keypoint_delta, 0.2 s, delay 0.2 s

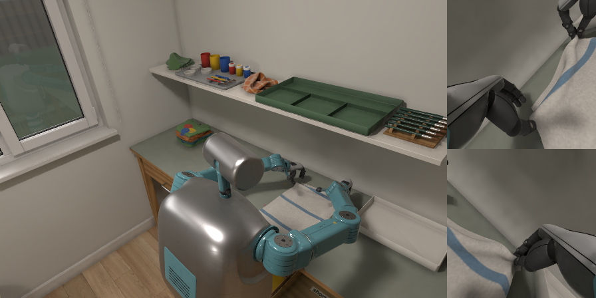R 511 1024 1160, 25 93 29, 62 -38 69, 0, tips 14 43 124, 22 48 125, 5 49 125. L 312 1028 1306, 20 97 13, -81 23 -54, 42, tips 15 -15 124, 21 -71 125, 4 -72 125. Base. Camera 1875, -5 52 85, 100 9 0

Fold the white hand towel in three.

R500500500500500500500500500t507539477i495472484m500486492 L500493500508499504497501497t500493501i500499501m500501500 B500500500
